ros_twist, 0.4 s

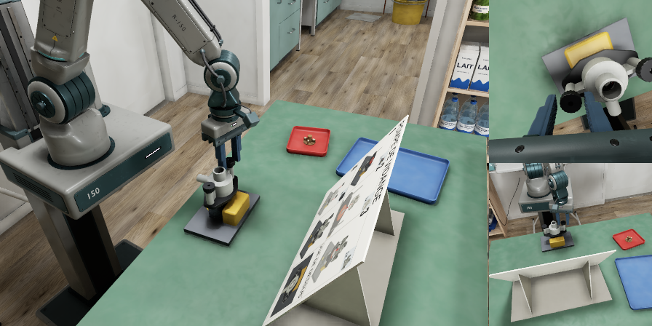R 416 153 135, 0 0 -100, -18 -98 0, 35. Camera 891 -442 674, -48 66 -59, 83 56 -4

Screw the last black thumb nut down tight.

twist: {linear: {x: 0.003, y: 0.000, z: 0.001}, angular: {x: -0.01, y: 0.00, z: 1.23}}
gripper: {position: 0.035}
